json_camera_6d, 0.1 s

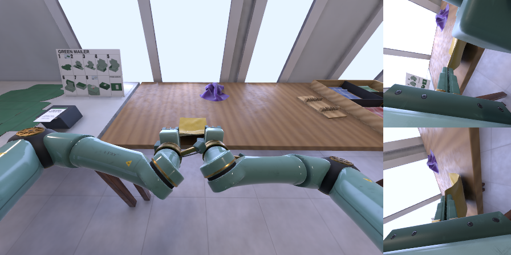R 58 21 473, -3 -34 94, -5 94 34, 2. L -55 26 460, 3 -34 94, 5 94 33, 2. Base. Head 0 42. Camera 448, 0 -74 -67
{"right": {"position": [0.058, 0.021, 0.473], "rotation": [0.999, 0.036, 0.040, -0.047, 0.940, 0.337], "gripper": 0.002}, "left": {"position": [-0.055, 0.026, 0.460], "rotation": [0.999, -0.037, -0.040, 0.049, 0.941, 0.335], "gripper": 0.002}, "base": [0.000, 0.000, 0.000], "head": [0.000, 0.732]}

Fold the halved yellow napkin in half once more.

{"right": {"position": [0.059, 0.000, 0.444], "rotation": [0.999, 0.040, 0.035, -0.047, 0.973, 0.228], "gripper": 0.000}, "left": {"position": [-0.055, 0.003, 0.431], "rotation": [0.999, -0.043, -0.034, 0.049, 0.974, 0.222], "gripper": 0.000}, "base": [0.000, 0.000, 0.000], "head": [0.002, 0.733]}
